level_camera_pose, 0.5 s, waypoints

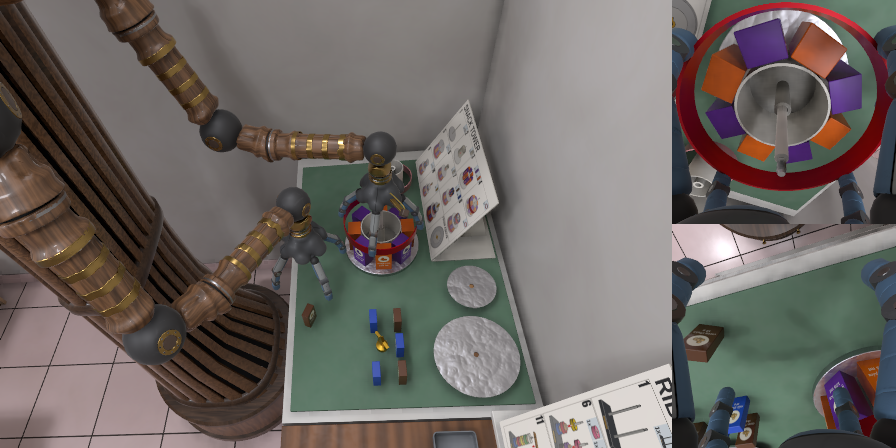R -176 1091 680, 0 100 0, 87 0 50, 195, tips 0 -108 179, 107 0 179, 0 108 179, -108 0 179. L 33 1048 804, -1 100 0, -25 0 -97, 195, tips 0 117 175, 114 1 176, 0 -112 176, -115 0 175. Base. Camera 1195, -7 79 60, 100 9 0
R456773420500600500587500550195t500500500i500500500m500500500r500500500 L508762451499600500475500403195t500500500i500500500m500500500r500500500 B500500500

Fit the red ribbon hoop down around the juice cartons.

Ri501500500m499500501 L508764451500600500475500403195t500492503i486500504m499514505r517499506
